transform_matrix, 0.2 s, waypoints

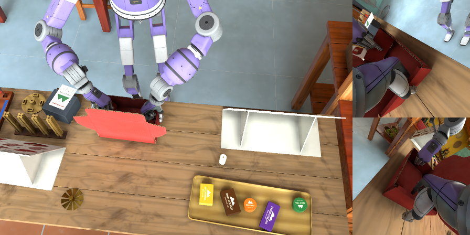R 493 -177 834, 22 -14 -97, 36 93 -5, 37, tips 15 11 125, 15 83 126, 6 43 68, -10 41 63. L 543 58 812, 37 27 -89, 31 86 39, 1, tips 17 -33 123, 17 -53 124, 7 -45 63, -11 -44 56. Base. Camera 1271 105 2142, -48 2 -88, 8 100 -2
right matrix: -0.904 0.364 0.223 0.493 0.341 0.930 -0.137 -0.177 -0.257 -0.048 -0.965 0.834; gripper: 0.037; thumb: 0.015 0.011 0.125; index: 0.015 0.083 0.126; middle: 0.006 0.043 0.068; ring: -0.010 0.041 0.063
left matrix: -0.875 0.313 0.369 0.543 0.423 0.865 0.270 0.058 -0.234 0.393 -0.889 0.812; gripper: 0.001; thumb: 0.017 -0.033 0.123; index: 0.017 -0.053 0.124; middle: 0.007 -0.045 0.063; ring: -0.011 -0.044 0.056
base: 0.000 0.000 0.000

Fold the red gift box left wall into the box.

right matrix: -0.940 0.270 0.208 0.491 0.221 0.947 -0.234 -0.174 -0.260 -0.174 -0.950 0.829; gripper: 0.030; thumb: 0.015 0.016 0.124; index: 0.015 0.077 0.125; middle: 0.006 0.044 0.071
left matrix: -0.876 0.310 0.369 0.543 0.424 0.859 0.286 0.060 -0.229 0.407 -0.884 0.807; gripper: 0.000; thumb: 0.021 -0.065 0.107; index: 0.023 -0.025 0.108
